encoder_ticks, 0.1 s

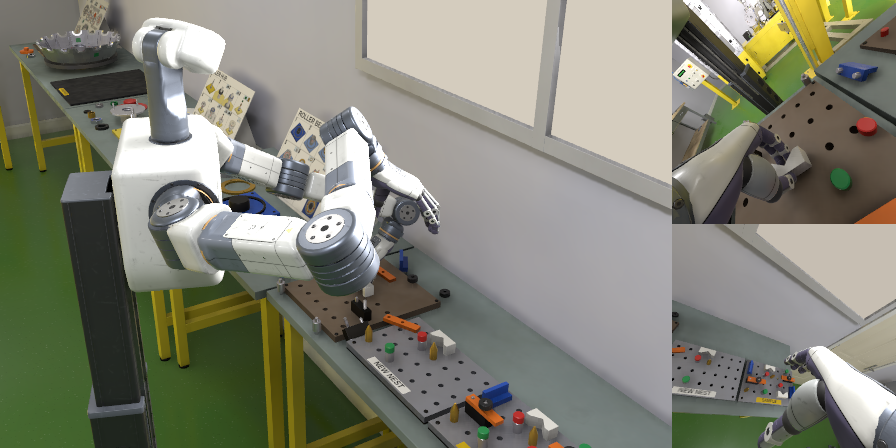R joints 108 50 -81 128 -103 93 -103, 461 -150 454, 0 0 -100, 100 0 0, 96, tips 15 -12 123, 21 106 124, 4 106 125, -13 107 122, -28 104 102. L joints 50 33 -57 42 78 -107 -155, 497 362 29, -3 -1 -100, 94 34 -3, 15, tips 15 -32 124, 23 -62 125, 6 -62 125, -9 -40 59, -21 -39 54. Torso joints 888. Base. Camera 133 -1459 1126, 14 88 -44, 99 -16 -1
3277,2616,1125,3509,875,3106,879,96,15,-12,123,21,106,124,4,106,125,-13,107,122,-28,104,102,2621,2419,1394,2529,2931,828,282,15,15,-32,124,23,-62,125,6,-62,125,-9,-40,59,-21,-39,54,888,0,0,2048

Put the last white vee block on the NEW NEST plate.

3277,2617,1125,3511,874,3106,880,96,15,-12,123,21,106,124,4,106,125,-13,107,122,-28,104,102,2623,2459,1404,2599,2986,818,375,0,16,-45,120,22,-55,123,6,-56,123,-9,-41,57,-21,-40,52,888,0,0,2048
